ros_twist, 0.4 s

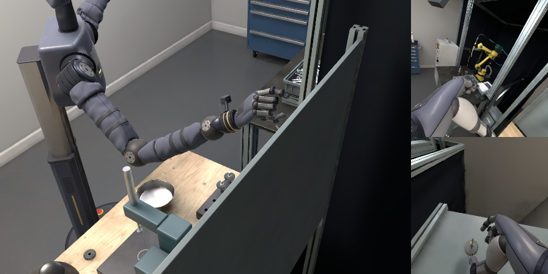R 662 -640 550, 95 -32 -4, -4 -23 97, 41, tips 15 9 117, 15 86 118, 6 43 74, -10 40 66, -21 39 60. L 390 76 707, 42 -72 -56, -88 -48 -5, 96, tips 15 12 123, 21 -106 124, 4 -106 125, -13 -107 122, -28 -104 102. Camera 310 -1504 1183, 12 77 -62, 98 -18 -4

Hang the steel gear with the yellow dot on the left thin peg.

right_twist: {linear: {x: -0.103, y: 0.072, z: 0.003}, angular: {x: 0.00, y: 0.00, z: 0.00}}
right_gripper: {position: 0.041}
right_thumb: {thumb_x: 0.000, thumb_y: 0.000, thumb_z: 0.000}
right_index: {index_x: 0.000, index_y: 0.000, index_z: 0.000}
right_middle: {middle_x: 0.000, middle_y: 0.000, middle_z: 0.000}
right_ring: {ring_x: 0.000, ring_y: 0.000, ring_z: 0.000}
right_little: {little_x: 0.000, little_y: 0.000, little_z: 0.000}
left_twist: {linear: {x: 0.000, y: 0.000, z: 0.000}, angular: {x: 0.00, y: 0.00, z: 0.00}}
left_gripper: {position: 0.096}
left_thumb: {thumb_x: 0.000, thumb_y: 0.000, thumb_z: 0.000}
left_index: {index_x: 0.000, index_y: 0.000, index_z: 0.000}
left_middle: {middle_x: 0.000, middle_y: 0.000, middle_z: 0.000}
left_ring: {ring_x: 0.000, ring_y: 0.000, ring_z: 0.000}
left_little: {little_x: 0.000, little_y: 0.000, little_z: 0.000}
